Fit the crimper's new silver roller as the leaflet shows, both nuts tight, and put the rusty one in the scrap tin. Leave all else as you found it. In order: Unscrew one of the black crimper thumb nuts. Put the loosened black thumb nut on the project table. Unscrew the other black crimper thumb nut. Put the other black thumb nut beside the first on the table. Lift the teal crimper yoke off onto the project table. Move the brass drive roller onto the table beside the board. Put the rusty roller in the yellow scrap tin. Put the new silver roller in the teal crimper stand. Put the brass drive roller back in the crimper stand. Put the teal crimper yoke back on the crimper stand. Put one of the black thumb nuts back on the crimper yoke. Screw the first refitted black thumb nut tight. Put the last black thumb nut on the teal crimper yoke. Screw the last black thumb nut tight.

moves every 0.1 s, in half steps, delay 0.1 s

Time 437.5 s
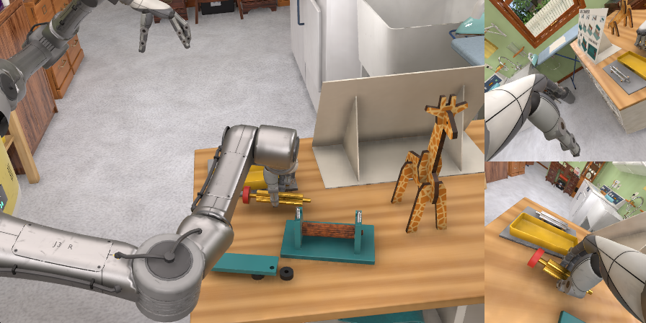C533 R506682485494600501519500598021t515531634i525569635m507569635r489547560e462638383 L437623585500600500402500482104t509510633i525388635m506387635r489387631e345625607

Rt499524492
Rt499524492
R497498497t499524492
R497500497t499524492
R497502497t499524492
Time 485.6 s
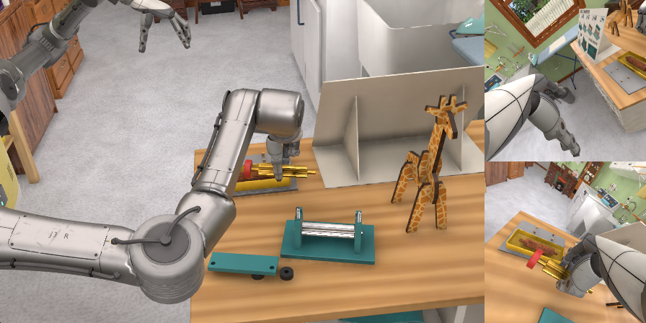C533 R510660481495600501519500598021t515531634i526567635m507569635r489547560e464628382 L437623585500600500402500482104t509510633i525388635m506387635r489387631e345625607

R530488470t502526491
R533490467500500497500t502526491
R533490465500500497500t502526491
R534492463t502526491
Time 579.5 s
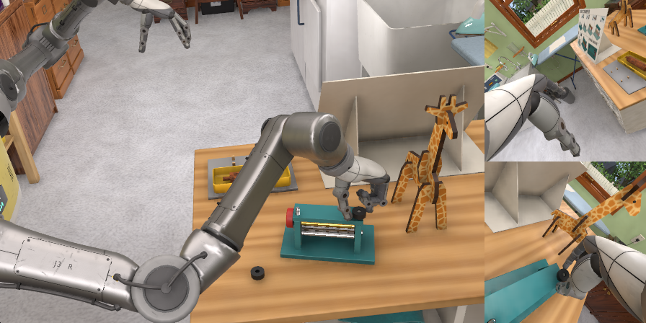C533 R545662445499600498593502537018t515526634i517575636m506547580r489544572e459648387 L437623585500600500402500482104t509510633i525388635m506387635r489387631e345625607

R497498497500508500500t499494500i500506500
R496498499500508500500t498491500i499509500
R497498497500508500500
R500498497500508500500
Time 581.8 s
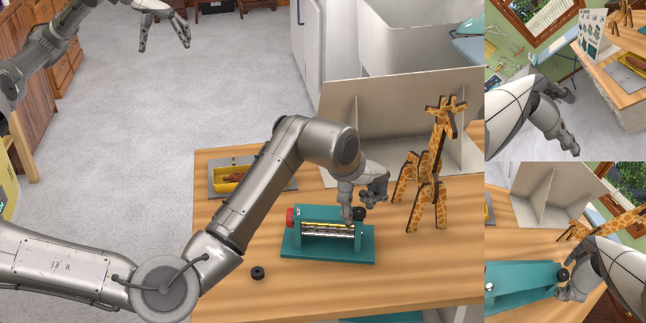C533 R546662445499600498568502573033t513517634i516585636m506547580r489544572e461642384 L437623585500600500402500482104t509510633i525388635m506387635r489387631e345625607

R499498496503460500500
R499496499501480499500
hold
hold
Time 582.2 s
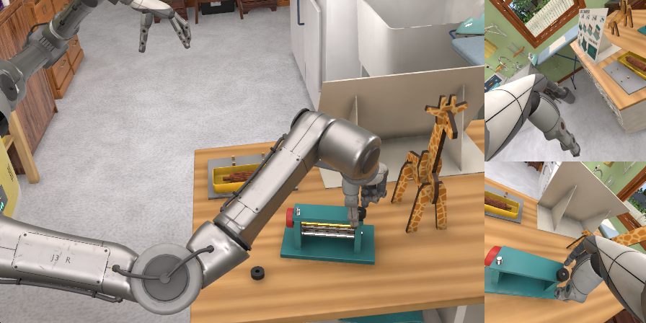C533 R546662445500600498549502587033t513517634i516585636m506547580r489544572e462639385 L437623585500600500402500482104t509510633i525388635m506387635r489387631e345625607

R497498497
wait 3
Rt500503500i500496500
Rt501505500i500494500
hold
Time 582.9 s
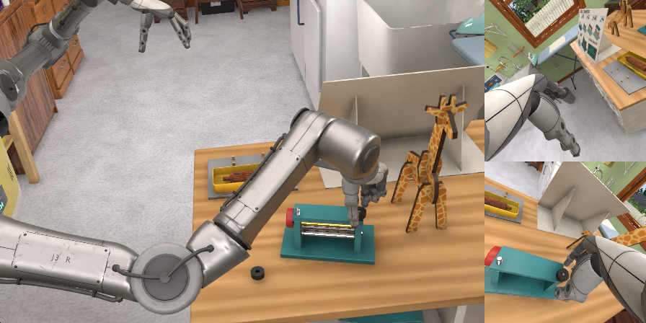C533 R546662445500600498549502587029t513519634i516582636m506547580r489544572e462639385 L437623585500600500402500482104t509510633i525388635m506387635r489387631e345625607

Rt501504500i500494500
Rt501504500i500494500
Ri500494500
Rt501504500i500494500
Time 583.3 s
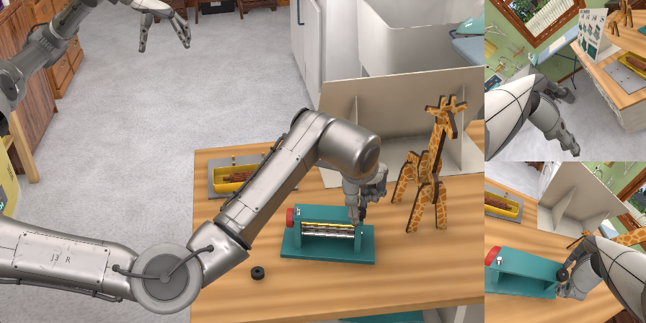C533 R546662445500600498549502587021t514524634i516575636m506547580r489544572e462639385 L437623585500600500402500482104t509510633i525388635m506387635r489387631e345625607

Rt501504500i500494500
Rt501504500i500494500
Rt501504500i500498499
Rt501504500i500499499
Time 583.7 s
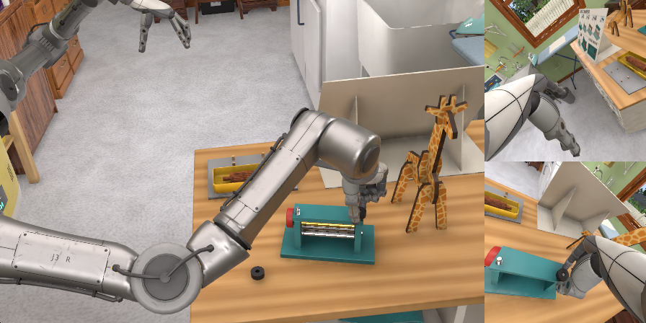C533 R546662445500600498549502587014t515528634i516571636m506547580r489544572e462639385 L437623585500600500402500482104t509510633i525388635m506387635r489387631e345625607

Rt501504500
Rt500501500i500498500
Rt500505499i500493499m500500499r500500499
Rt500509497i501489497m500500496r500500497
Rt501511497i502487496
Rt501510497m500500497r500500497
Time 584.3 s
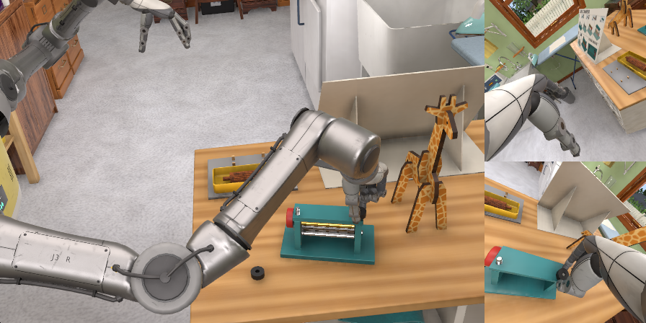C533 R546662445500600498549502587011t515531634i517569635m507548577r489544569e462639385 L437623585500600500402500482104t509510633i525388635m506387635r489387631e345625607

Rt501511498i502488497m500500497r500500497
Rt501511497m500500497r500500497
Rt501511497m500500497r500500497
Rt501511497m500500497r500501497
hold
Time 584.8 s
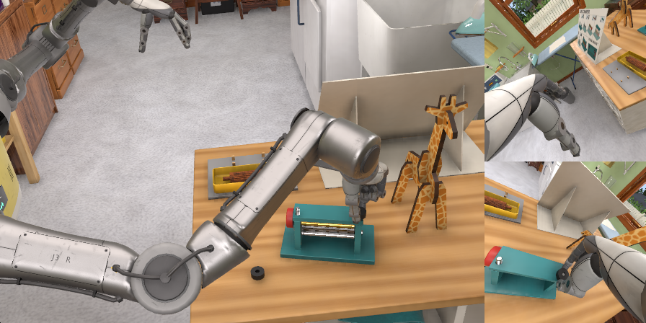C533 R546662445500600498549502587011t515531634i517570636m507548573r489544565e462639385 L437623585500600500402500482104t509510633i525388635m506387635r489387631e345625607

Rt501511497m500500497r500501497
Rt501511497m500500497r500501497
Rt501511497m500500497
Rt501511497m500501498r500501498
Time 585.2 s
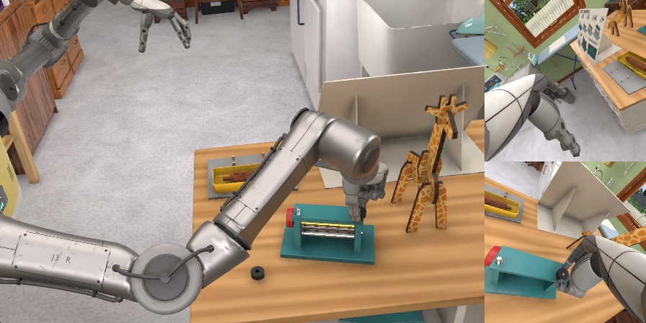C533 R546662445500600498549502587011t515531634i517570636m507548570r489545561e462640385 L437623585500600500402500482104t509510633i525388635m506387635r489387631e345625607

Rt501511497
R497498497500504500500t501511497
R497498497500528500500t501511497
R497498497500556500500t501511497
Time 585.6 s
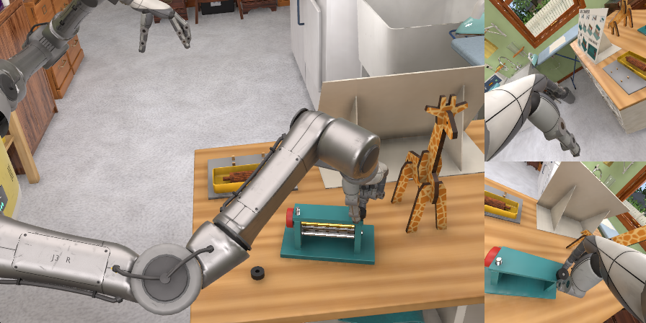C533 R546662445499600498556502583011t515531634i517570636m507549568r489546560e461641384 L437623585500600500402500482104t509510633i525388635m506387635r489387631e345625607

R497498497500572500500t501511497
R497498497500576500500t501511497
R497500497500576500500t501511497
R499500499499576499500t501511497
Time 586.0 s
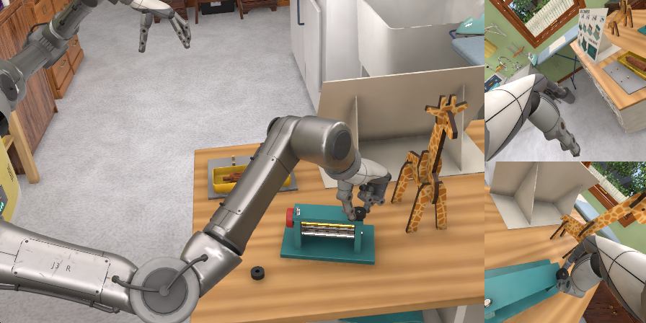C533 R546662445498600499591502542011t515531634i517570636m507549568r489546560e460647385 L437623585499600500402499482104t509510633i525388635m506387635r489387631e345625607

R497500500499576499500t501511497
R497498497499576499500t501511497
R497498497499576499500
R497498500497576500500
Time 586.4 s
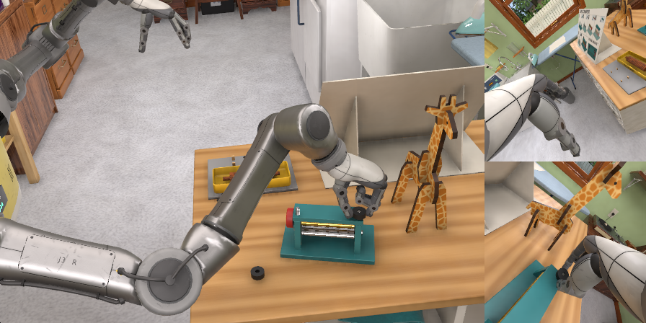C533 R546662444499600501599501488012t515531634i517570636m507549568r489546560e459649395 L437623585500600500402500482104t509510633i525388635m506387635r489387631e345625607

R499498499499576501500
R497498497499576501500
R496498499497570500500
R496498499497562500500
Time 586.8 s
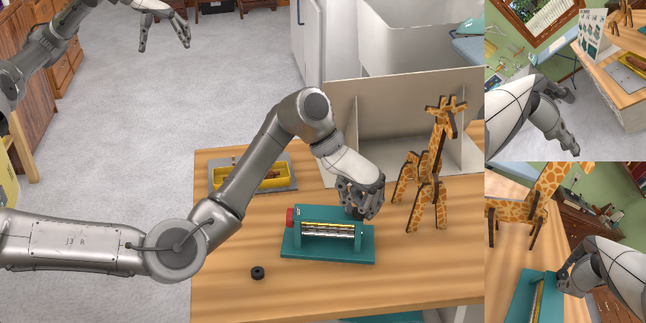C533 R545662444499600501579502439012t515531634i517569636m507549568r489546560e460644409 L437623585500600500402500482104t509510633i525388635m506387635r489387631e345625607

R497498500497558500500
R496498499500556500500
R497498497500536500500
R497498497497514500500
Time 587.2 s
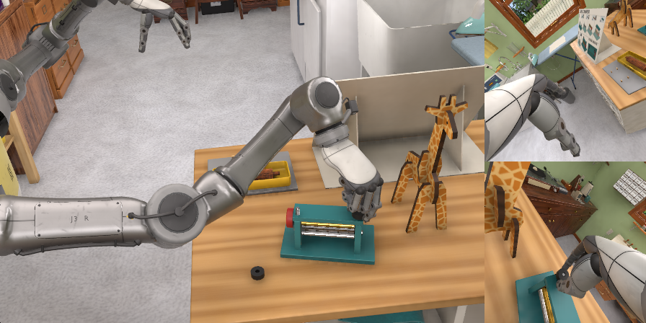C533 R545662444499600502552502414012t515531634i517569636m507549568r489546560e460637421 L437623585500600500402500482104t509510633i525388635m506387635r489387631e345625607

hold
R497498497500500500500
Rt501510498i501491498e493500527
Rt500504499i500496499
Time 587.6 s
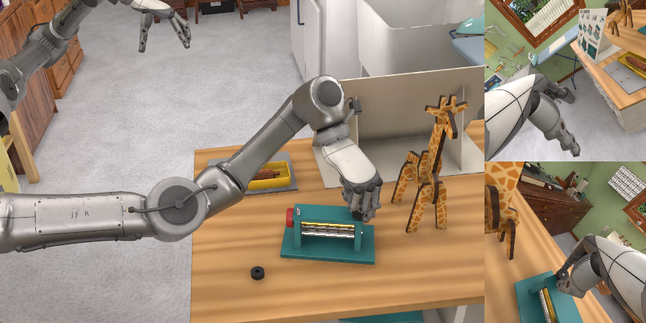C533 R545662444499600501551501414012t515530634i517569636m507549568r489546560e459637423 L437623585500600500402500482104t509510633i525388635m506387635r489387631e345625607

Rt500501500i500501500
Rt500499500
Rt500499500i501500500
Rt500499500i500501500
Rt500497500i500502500
Rt499493500i500507500m500499503r500499503
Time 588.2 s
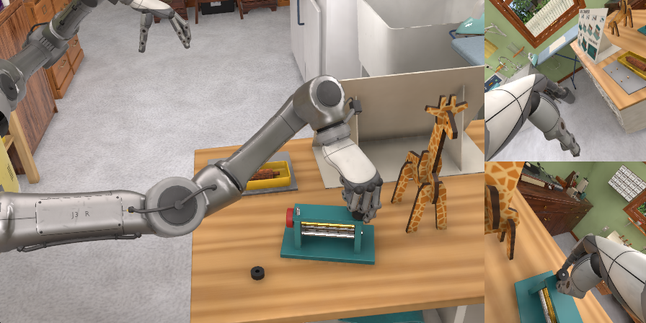C533 R545662445499600501551501414016t515528634i517572636m507549568r489546560e459637424 L437623585500600500402500482104t509510633i525388635m506387635r489387631e345625607

Rt499491500i500509500m500498507r500499506
Rt498490500i499511500m500498508r500499507
Rm500500507r500499506
Rm500500505r500499505
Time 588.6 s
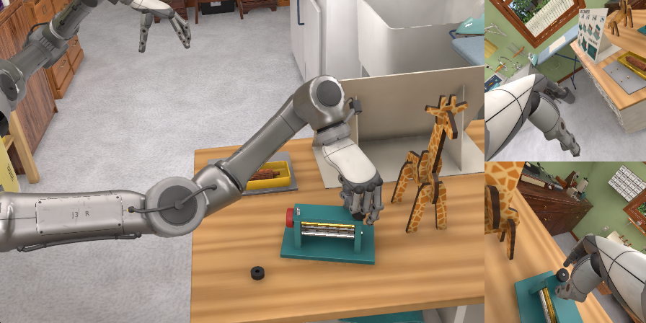C533 R545662445499600501551501414031t513517634i516584636m507547577r489545567e459637424 L437623585500600500402500482104t509510633i525388635m506387635r489387631e345625607

Rt500499500r500499504
Rm500500502
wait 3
Rt500503500i500496500
Rt501505500i500494500
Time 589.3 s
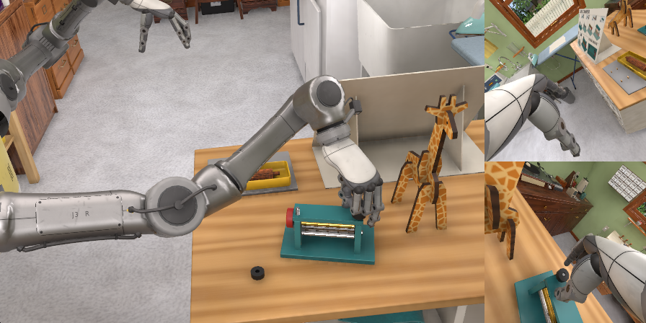C533 R545662444499600501551501414033t513516634i516585636m507547580r489544571e459637424 L437623585500600500402500482104t509510633i525388635m506387635r489387631e345625607

Ri500494500
Rt500504500i500493500
Rt500503500i500493500
Rt501504500i500493500
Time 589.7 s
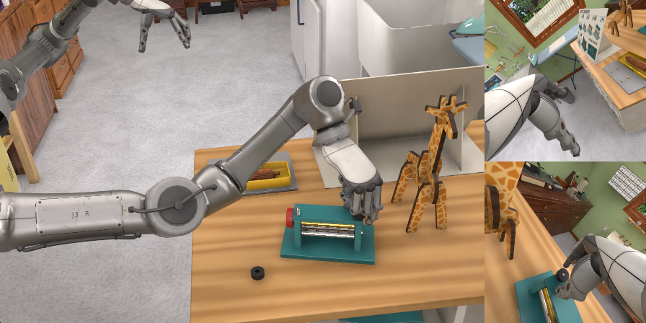C533 R545662444499600501551501414024t514522634i516577636m507547580r489544571e459637424 L437623585500600500402500482104t509510633i525388635m506387635r489387631e345625607

Rt501504500i500493500
Rt501504500i501493499
Rt501504500i501493499
Rt501505500i500498499
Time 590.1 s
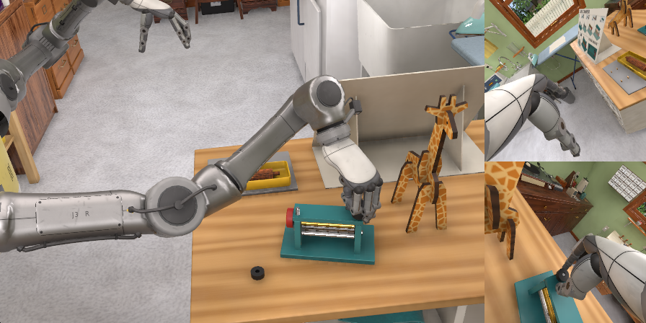C533 R545662444499600501551501414016t515526634i517570636m507547580r489544571e459637424 L437623585500600500402500482104t509510633i525388635m506387635r489387631e345625607

Rt501505500
Rt500502500
Rt500504499i501493499
Rt501509498i502487497m500500497r500500497
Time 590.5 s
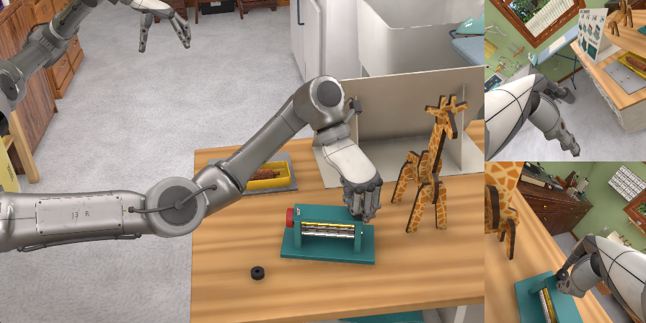C533 R545662445499600501551501414013t515529634i516570636m507547580r489544571e459637424 L437623585500600500402500482104t509510633i525388635m506387635r489387631e345625607

Rt501514496i502483495
Rt501513496i502484495m500500496r500500497
Rt501514496i502484495m500500497r500500497
Rt501514496m500500497r500500497
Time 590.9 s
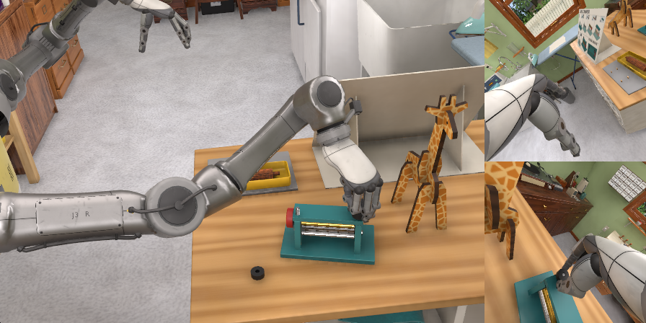C533 R546662444499600501551501414011t515530634i516568636m507547576r489544567e459637424 L437623585500600500402500482104t509510633i525388635m506387635r489387631e345625607

Rt501514496m500500497r500500497
Rt501514496m500500497r500501497
Rt501514496m500500497r500501497
Rt501514497m500500497r500501497
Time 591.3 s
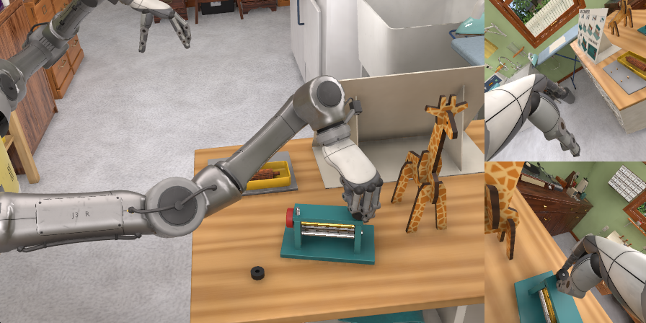C533 R545662444499600501551501414011t515530634i516569636m507547572r489545563e459637424 L437623585500600500402500482104t509510633i525388635m506387635r489387631e345625607

Rt501514497m500500497
Rt501514496m500500497r500501498
Rt501514496m500501498
Rt501514496m500501498r500502499
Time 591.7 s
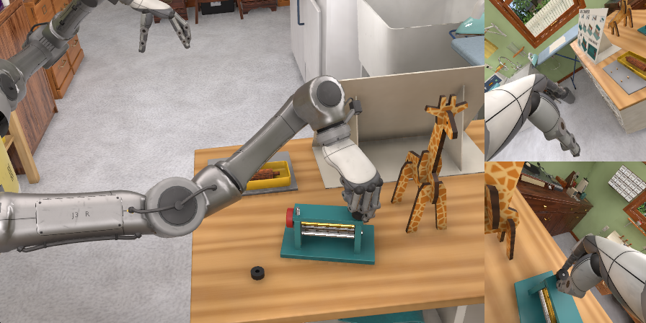C533 R545662444499600501551501414011t515530634i516569636m507548568r489547560e459637424 L437623585500600500402500482104t509510633i525388635m506387635r489387631e345625607

Rt501514496
Rt501514496
Rt501514496
R497498497t500508498i501491498
Rt500501500i500499500
Rt500499500i500501500
hold
Rt500499500i500500499
Rt500499500i500501500
Rt500497500i500503500
hold
Rt500499500i500503500m500499504r500498503
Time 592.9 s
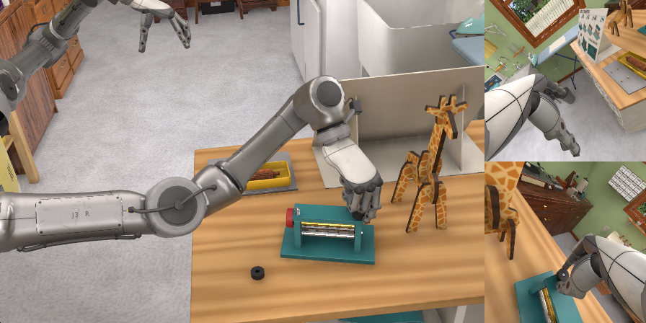C533 R545662444499600501551501414018t515526634i516573636m507548567r489547560e459637424 L437623585500600500402500482104t509510633i525388635m506387635r489387631e345625607

Rt500501500i500501500m500499506r500499505
Rm500500507r500499506
Rm500501505r500499506
Rm499501504r500499505
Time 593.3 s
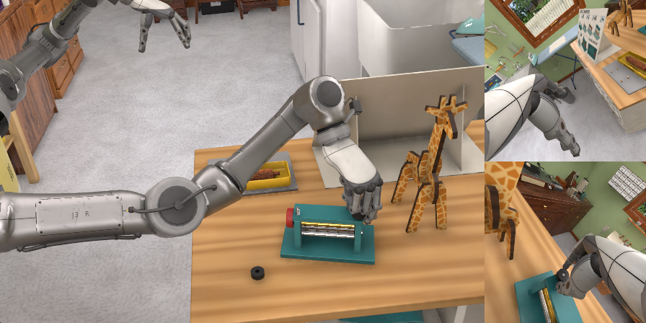C533 R545662444499600501551501414017t515527634i516574636m507548575r489545567e459637424 L437623585500600500402500482104t509510633i525388635m506387635r489387631e345625607

Rr500498504
Rm500500502
R497498497500490500500m500500502
R497498497500470500500m500500502r500500501
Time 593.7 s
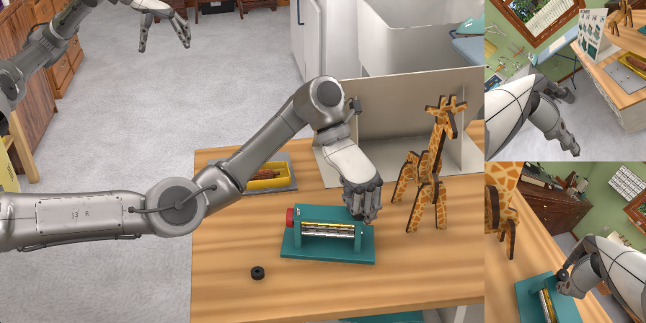C533 R545662444499600501553501415017t515527634i516575636m507548577r489543571e459638423 L437623585500600500402500482104t509510633i525388635m506387635r489387631e345625607

R497498497501452499500m500500502
R497500497501446499500
R499498496500442500500m500499501
R497498497501438501500m500499501
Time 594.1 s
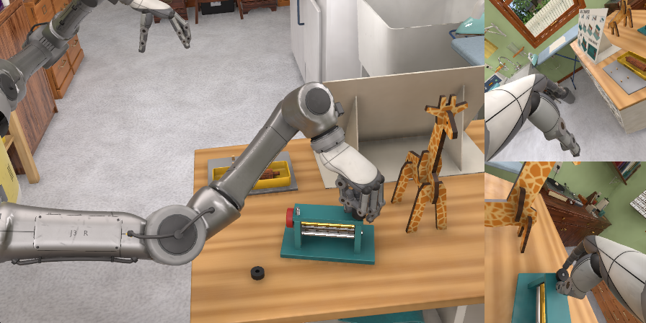C533 R546662444499600500581501441017t515527634i516574636m507548579r489543571e458647413 L437623585500600500402500482104t509510633i525388635m506387635r489387631e345625607

R497498497503438500500
R499498496503438500500
R500498497503436500500
R499498499503436500500
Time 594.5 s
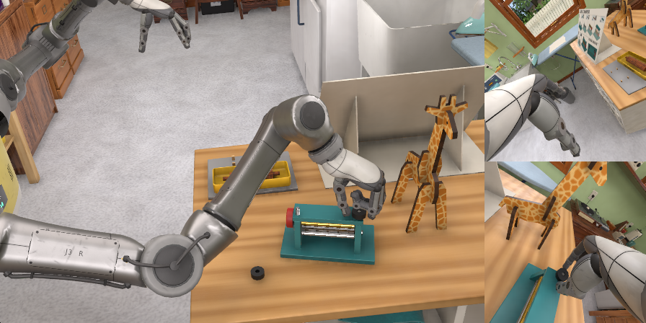C533 R546662444499600500599501484017t515527634i516574636m507547580r489543571e458653402 L437623585500600500402500482104t509510633i525388635m506387635r489387631e345625607

R499498499503438500500
R499498499503438500500
R500498497503436500500
R499498496503436500500
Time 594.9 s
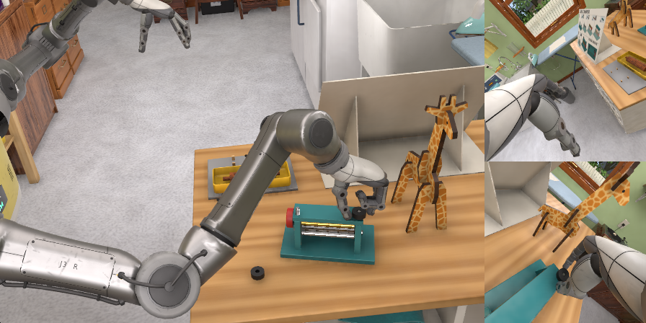C533 R546662445499600500596501529017t515527634i516574636m507547580r489543571e458653394 L437623585500600500402500482104t509510633i525388635m506387635r489387631e345625607

R499498496503436500500
R499498496503438500500
R500496497503438500500
R499496499503436500500
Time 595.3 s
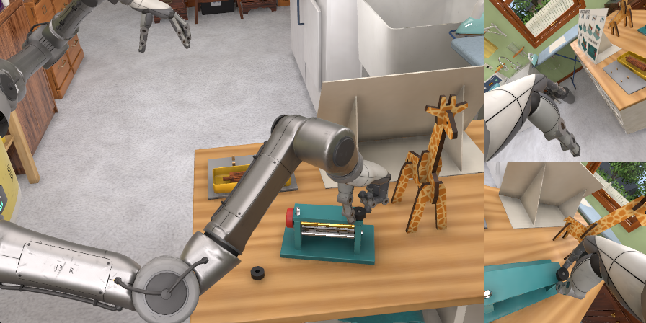C533 R546663444499600499573501569017t515527634i516574636m507547580r489543571e459649389 L437623585500600500402500482104t509510633i525388635m506387635r489387631e345625607

R499496499504440501500
R497496497504460501500
hold
hold
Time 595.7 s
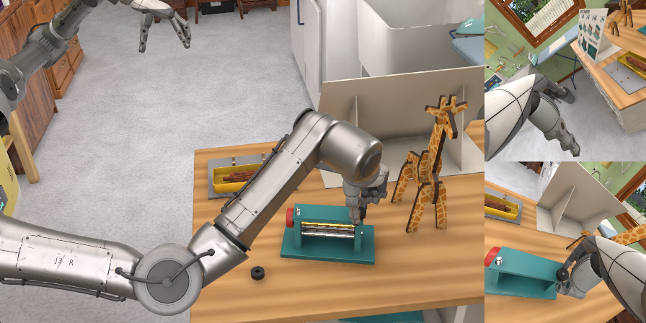C533 R546662444499600501549500587017t515527634i516574636m507547580r489543571e461643389 L437623585500600500402500482104t509510633i525388635m506387635r489387631e345625607

R499498499
hold
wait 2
Rt500503500i500495500
Rt501505500i500494500
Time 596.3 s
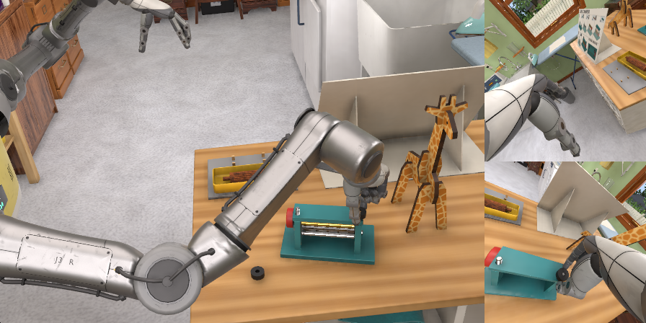C533 R546662445499600501549500587016t515528634i516574636m507547580r489543571e461643389 L437623585500600500402500482104t509510633i525388635m506387635r489387631e345625607

Ri500493500
Rt500501500i500498499
Rt500504499i501493498r500500499
Rt501510497i502488496m500500497r500500497
Rt501514496i502484495
Rt501513496m500500496r500500497
Rt501513497m500500497r500500497
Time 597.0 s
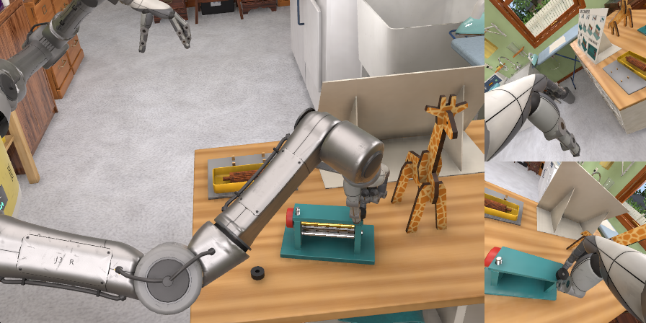C533 R546662445499600501549500587010t515531634i516569635m507547577r489544569e461643389 L437623585500600500402500482104t509510633i525388635m506387635r489387631e345625607

Rt501513497m500500497r500500497
Rt501513497m500500497r500500497
Rt501513497m500500497r500501497
Rt501513497m500500497r500501497
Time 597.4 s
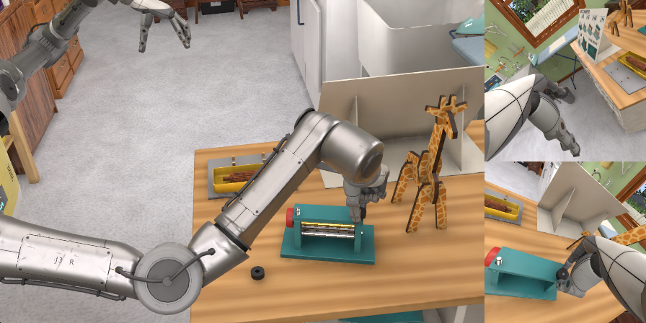C533 R546662445499600501549500587010t515531634i516569635m507547574r489544565e461643389 L437623585500600500402500482104t509510633i525388635m506387635r489387631e345625607

Rt501513497m500500497r500501497
Rt501513496m500500497
Rt501513496m500501497r500501498
Rt501513496
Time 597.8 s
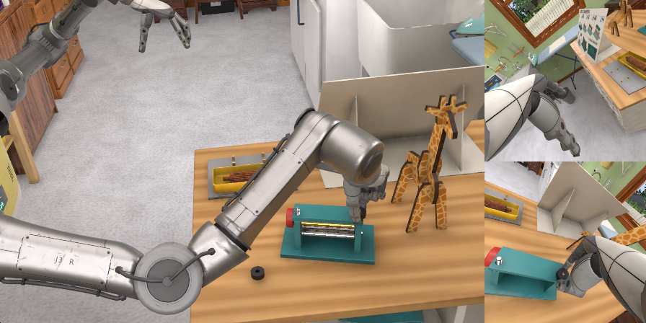C533 R546662445499600501549500587010t515531634i516570635m507547570r489545561e461643389 L437623585500600500402500482104t509510633i525388635m506387635r489387631e345625607

Rt501513497r500502499
Rt501513497
Rt501513497
R497498497500506500500t501513497
R497498497500518500500t501513496
R497498497500528500500t501513496
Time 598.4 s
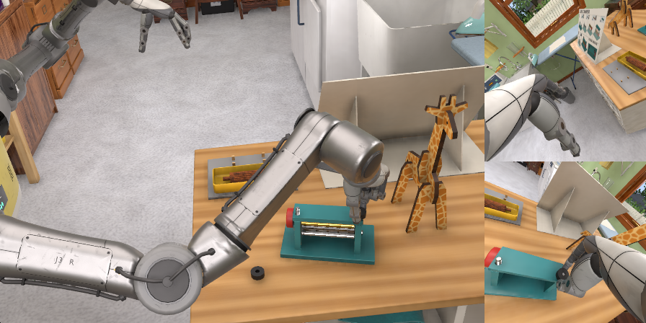C533 R546662445499600501552500585011t515531634i516570635m507548568r489547560e461644389 L437623585500600500402500482104t509510633i525388635m506387635r489387631e345625607

R497498497500532500500t501513496
R497498497500532500500t501513497
R497498497499530499500t501513497
R499498499499530499500t501513497
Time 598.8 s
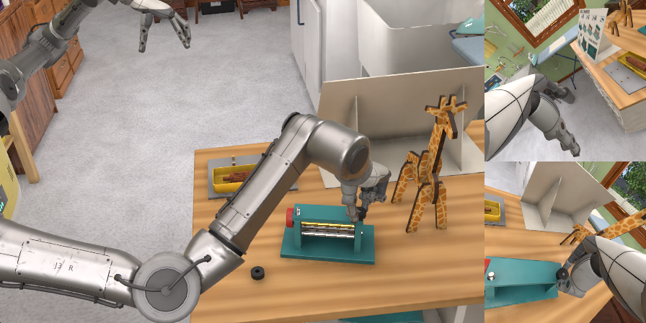C533 R546662445499600501570500571011t515531634i516569635m507548568r489547560e459649389 L437623585500600500402500482104t509510633i525388635m506387635r489387631e345625607

R499498499500532500500t501513496
R497498497500532500500t501513496
R497498497500530500500t501514496
R499498499500530500500t501513497
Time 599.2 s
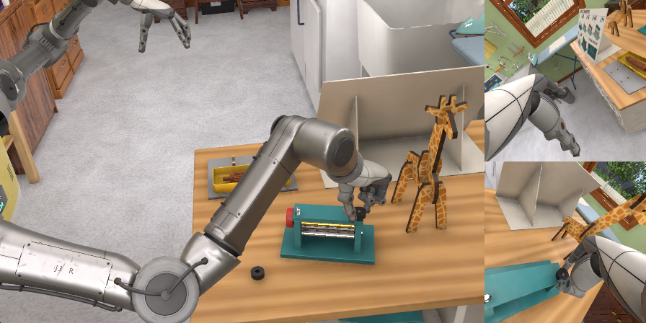C533 R546662445499600501585500553011t515531634i516569635m507548568r489547560e458652390 L437623585500600500402500482104t509510633i525388635m506387635r489387631e345625607

R499498499500532500500t501513497
R497498497497532500500t501514496
R497498497497532500500t501514496
R499498499500532500500t501514496
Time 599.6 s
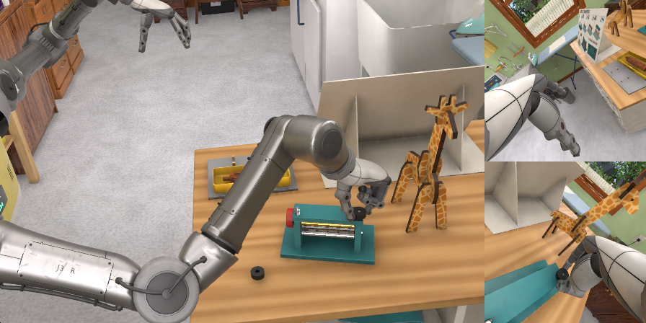C533 R546662444499600501595501533011t515531634i516569635m507548568r489547560e458653393 L437623585500600500402500482104t509510633i525388635m506387635r489387631e345625607

R499498499500532500500t501514496
R497498497500530500500t501514496i502486496
R497498497500530500500t501514496
R497498497500526500500t501514496
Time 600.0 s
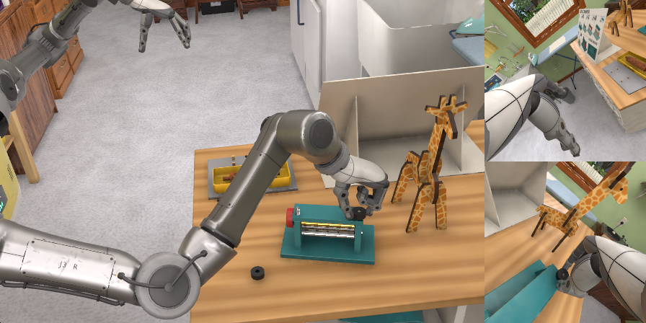C533 R546662444499600502599501510011t515531634i516569635m507548568r489547560e457654397 L437623585500600500402500482104t509510633i525388635m506387635r489387631e345625607

Rt501514496
Rt501514496
Rt501514496
Rt501514496
R499498499499516501500t501514496
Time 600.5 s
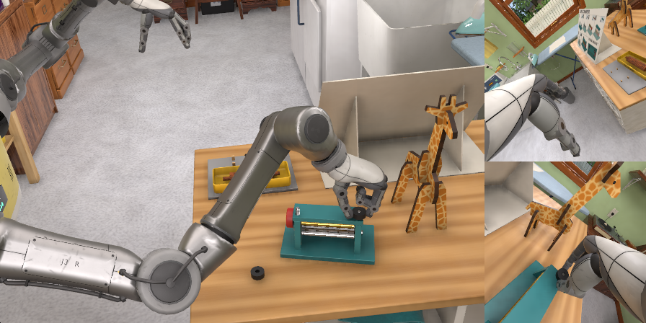C533 R546662444499600501600501501011t515531634i516569635m507548568r489547560e457654398 L437623585500600500402500482104t509510633i525388635m506387635r489387631e345625607

R499498499499546501500t501514496
R499498499500570500500t501514496
R499498499499576499500
R497498497497574500500
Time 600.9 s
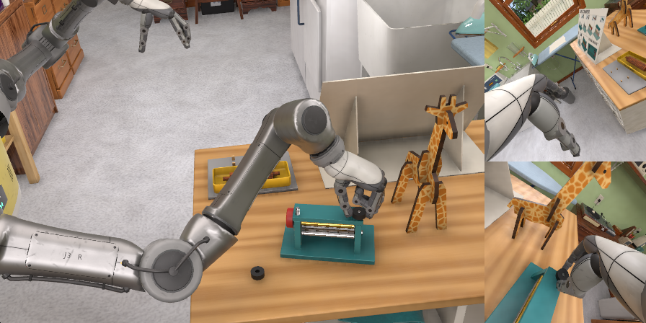C533 R546663444499600502594502466012t515530634i516568635m507548568r489547560e458651408 L437623585500600500402500482104t509510633i525388635m506387635r489387631e345625607

R497498497497572500500
R497498497499566501500t502515496
R497496497497542500500
hold
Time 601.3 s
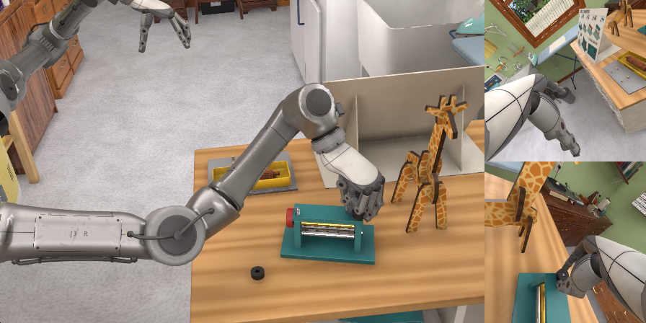C533 R546662444499600502568502426012t515530634i516568635m507548568r489547560e458643420 L437623585500600500402500482104t509510633i525388635m506387635r489387631e345625607

R499498499500504500500
hold
hold
Rt501511497i501490497
